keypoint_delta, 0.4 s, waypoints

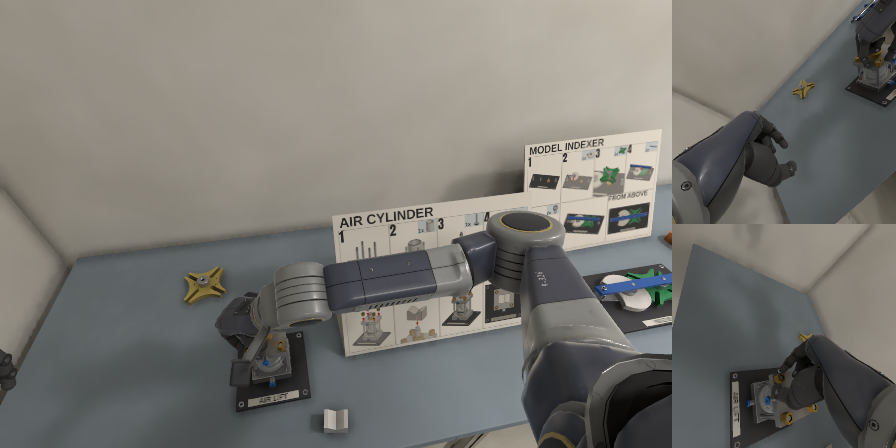R -151 545 279, 0 100 0, -91 -1 42, 10, tips 15 29 124, 15 65 126, 6 43 74, -10 40 66, -21 39 60. L -428 440 161, 0 100 1, -4 1 -100, 12, tips 15 -28 124, 15 -66 125, 7 -44 74, -10 -40 66, -21 -39 60. Base. Head -18 42. Camera 672, 0 67 74, 100 0 0

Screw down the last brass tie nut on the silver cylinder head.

R500500500492499502506500497t500505500i500494500m500500500r500500500l500501499 L500500500500500505500500496t500500500i500500500m500501500r500500500l501500499 B500500500 E501500
